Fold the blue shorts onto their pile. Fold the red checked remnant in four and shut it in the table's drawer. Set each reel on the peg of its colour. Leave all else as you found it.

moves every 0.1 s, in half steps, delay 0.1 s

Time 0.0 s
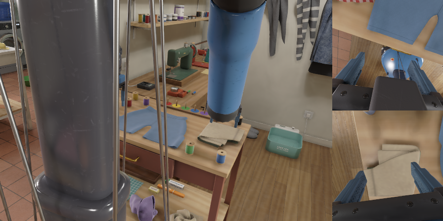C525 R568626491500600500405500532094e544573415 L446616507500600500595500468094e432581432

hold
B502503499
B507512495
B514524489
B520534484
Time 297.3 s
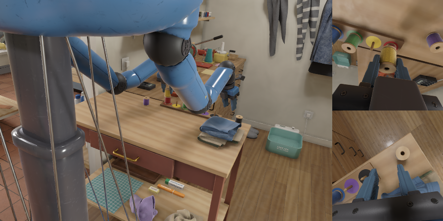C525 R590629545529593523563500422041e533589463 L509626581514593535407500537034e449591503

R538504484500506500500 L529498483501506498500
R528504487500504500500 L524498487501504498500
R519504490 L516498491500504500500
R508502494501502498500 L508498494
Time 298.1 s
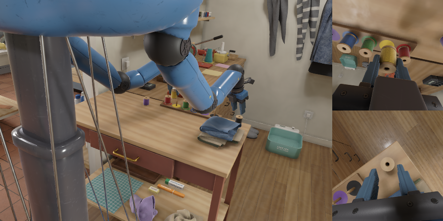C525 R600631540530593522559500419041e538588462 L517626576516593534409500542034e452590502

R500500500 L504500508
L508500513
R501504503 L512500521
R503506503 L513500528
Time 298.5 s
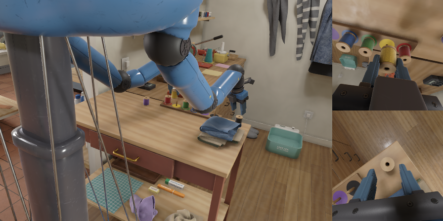C525 R600631540530593522559500419052e538588462 L518626578516593534409500542034e453588503

R503510503 L513500528
R505514504 L512500526
R507520505 L510502520
R509524505 L508502513
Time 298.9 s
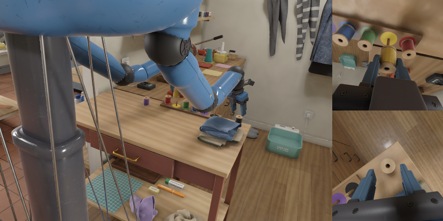C525 R600634541530593522559500419052e538587462 L521626584516593534409500542034e456582508

R509526505 L504504506
R509528505 L501506503
R509528505 L498510499
R508524507 L498510499
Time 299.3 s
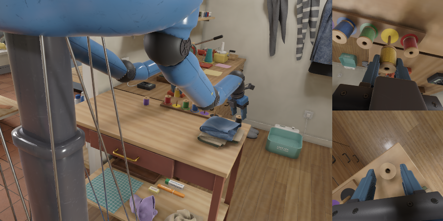C525 R602640543530593522559500419052e540585464 L522628586516593534409500542034e457579509

R507518505 L500510500
R504514501 L500506500
R502506501
L499500497
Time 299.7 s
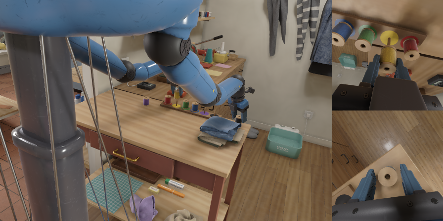C525 R604645544530593522559500419052e541582465 L522630586516593534409500542034e457579509

hold
hold
R498500499500500500495 L500502500
L500506500
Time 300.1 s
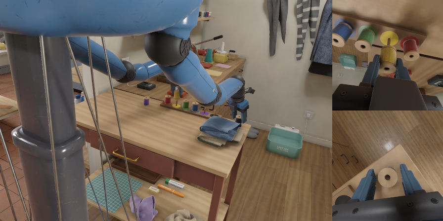C525 R604645544530593522559500419052e541582465 L522630586516593534409500542034e457580509

R500500500500500500495 L502508501
L502510501
R500498500500500500495 L500510500
L500512500
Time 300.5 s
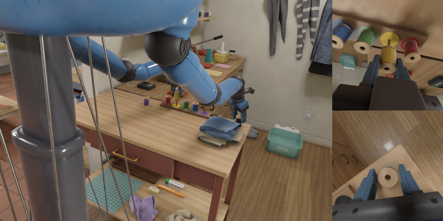C525 R604645544530593522559500419047e541582465 L522632586516593534409500542034e457579509

L500512500
R501500498500500500495 L498512499
L498514499
R500498500500500500495 L500516500
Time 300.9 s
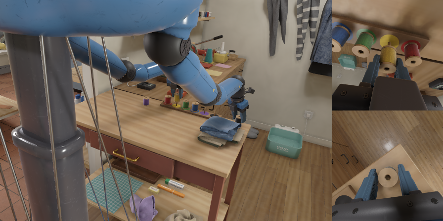C525 R604645544530593522559500419042e541582465 L522635586516593534409500542034e457579509

R498498499 L500514500
R498498499500500500495 L501514498
L499512497
R500500500500500500495 L498512499
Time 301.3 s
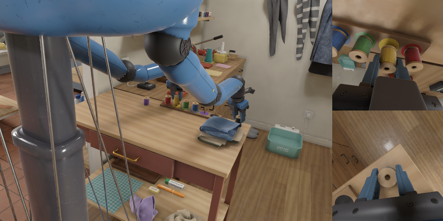C525 R604645544530593522559500419035e541582465 L523639586516593534409500542034e457579509

L500510500
R500500500500500500495 L500506500
R500500500500500500504
hold
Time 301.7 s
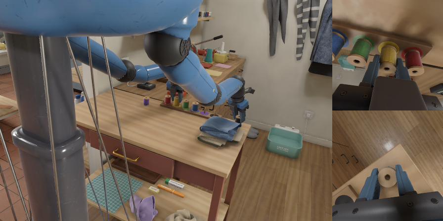C525 R604645544530593522559500419034e541582465 L522640586516593534409500542034e457579509

hold
R500492500 L500500500500500500514
R500484500 L500500500500500500506
R500478500 L500500500
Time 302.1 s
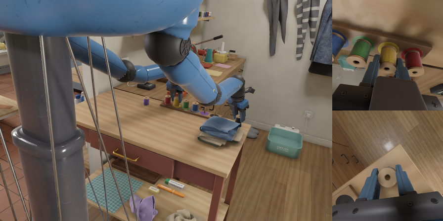C525 R604644544530593522559500419034e541582465 L522641586516593534409500542034e457579509

R499474497
R499470497
R500466500
R500466500 L499488497
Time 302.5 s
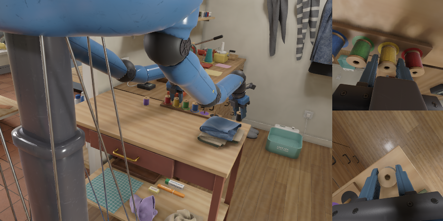C525 R604638544530593522559500419034e541583465 L522641586516593534409500542040e457579509

R500466500 L498476493
R500470500 L498462489
R500472500 L494452487
R498476499 L493456485
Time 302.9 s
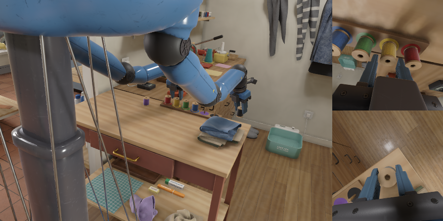C525 R604631544530593522559500419034e541582465 L522634585516593534409500542040e456581508

R498482499 L493470485
R496490501 L489484488500498500500
R491492501 L483496488502496501500
R483494500 L472502490504496499500
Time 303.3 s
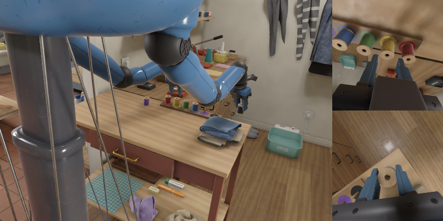C525 R603628544530593522559500419034e541582465 L520629581516593535409500541040e455585506

R474492501500498500500 L463504491507496498500
R466492505 L455502495510494497500
R459494507500498500500 L450502497510492497500
R457494506500498500500 L445504500512490496500
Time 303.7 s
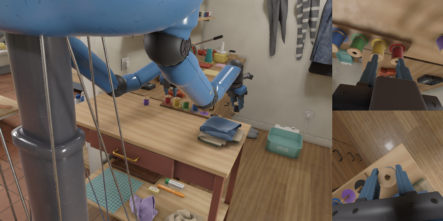C525 R597627545530593523560500420034e538585465 L511629580516590541407499538040e449593501

R455496507500496500500 L441506500514490496500
R452496509 L439506499514490496500
R452496509500498500500 L437504503514488496500
R451496506500498500500 L439504504514488496500
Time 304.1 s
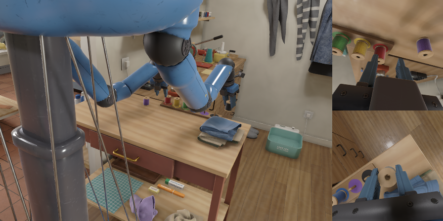C525 R587626547530593523562500421034e533588464 L498631580515585551405499530040e439603494

R453496507500496500500 L440504502512490496500
R455496507 L442504503512490496500
R457498508499498502500 L446504502512490496500
R464498506 L454504503511492498500
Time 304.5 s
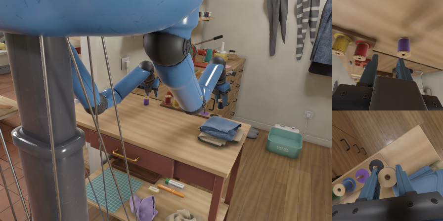C525 R577625548529593524563500423034e528591464 L485632581513579560403500522040e431609487

R468498506500498500500 L461502503509492499500
R475498504500498500500 L470502502507494498500
R482498502500498500500 L477502500505496498500
L487500500
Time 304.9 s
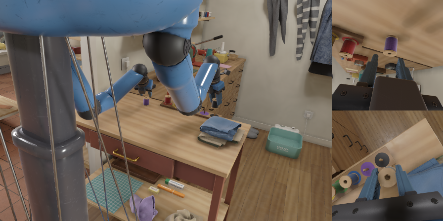C525 R571625549529593524564500424034e524592464 L477632581512575565402500518040e425613483

hold
hold
R504500508 L502502501502500501512
R507500515 L501504503
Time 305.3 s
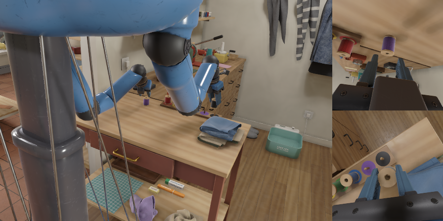C525 R570625550528593524565500424034e524592465 L476632581512574566401500517040e424613482

R511502523 L501506504
R515502529 L500506506
R515502529 L499510508
R513502528 L500512511
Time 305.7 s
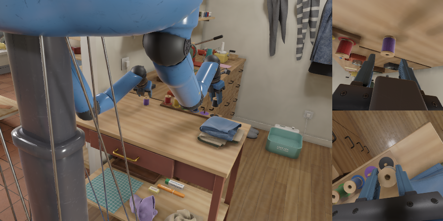C525 R573625555528593524565500424034e526588468 L476634582511574566401500517052e424613482

R510504520 L502516513
R506504513 L503518516
R504506506 L503518516
R501508503 L502518518
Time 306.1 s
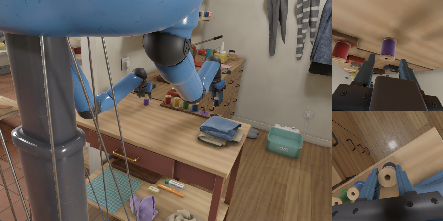C525 R575627559528593524565500424034e527583472 L477638586511574566401500517052e425613483

R500510500 L502518518
R498510499 L503516516
R498510499 L502514511
R500508500 L502508507
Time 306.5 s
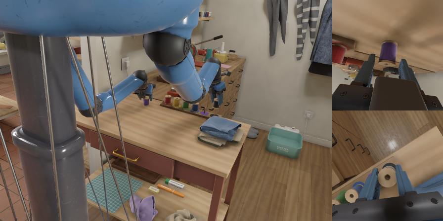C525 R575629559528593524565500424034e528583472 L478642589511574566401500517052e426611486

L501504503
hold
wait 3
R498502499 L498500499500500500495
R498506499
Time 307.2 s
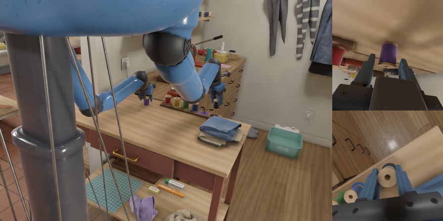C525 R575630559528593524565500424034e527583472 L478643590511574566401500517052e426611486

R498510499 L500498500500500500495
R499510497
R501510498 L500498500500500500495
R500512500
